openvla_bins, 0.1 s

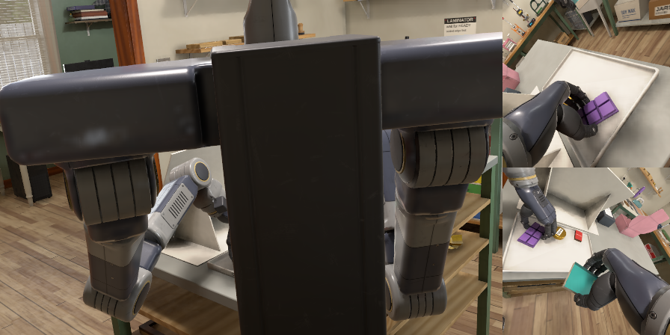R 194 86 1094, 9 96 27, -27 -23 93, 53, tips 15 12 124, 21 80 125, 4 81 125, -12 81 122, -28 77 109. L -5 204 1193, 6 96 26, -92 16 -37, 45, tips 15 -16 125, 21 -77 126, 4 -76 126, -13 -74 122, -27 -76 109. Base. Camera 1385, -9 -96 -27

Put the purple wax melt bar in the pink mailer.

128 128 128 128 128 128 101 128 128 128 128 128 128 128 128 128 128 128 128 128 128 128 128 128 128 128 128 128 78 128 128 128 128 128 128 128 128 128 128 128 128 128 128 128 128 128 128
